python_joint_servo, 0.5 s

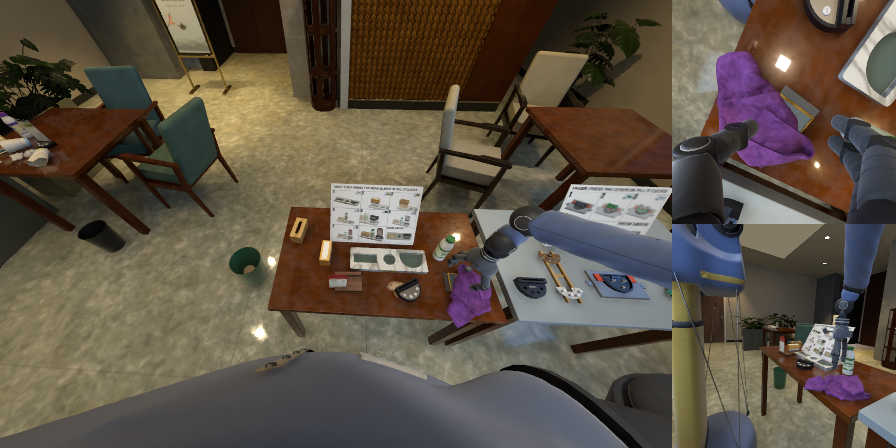R joints 51 70 -82 108 -66 -20 95, 543 -503 869, -1 0 -100, 88 47 -1, 96, tips 0 -46 178, 15 72 178, -15 73 178. Torso joints 934. Base. Camera 129 -5 1741, 60 5 -80, 8 -100 -1
arm.servo_j([0.895, 1.228, -1.431, 1.882, -1.158, -0.355, 1.652])
arm.gripper.move(0.096)
arm.move_thumb(0.000, -0.046, 0.178)
arm.move_index(0.015, 0.072, 0.178)
arm.move_middle(-0.015, 0.073, 0.178)
torso.move(0.934)
base.move(0.000, 0.000, 0.000)

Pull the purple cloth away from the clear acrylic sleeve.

arm.servo_j([0.852, 1.225, -1.366, 1.864, -1.174, -0.353, 2.272])
arm.move_thumb(0.000, -0.045, 0.178)
arm.move_index(0.015, 0.073, 0.178)
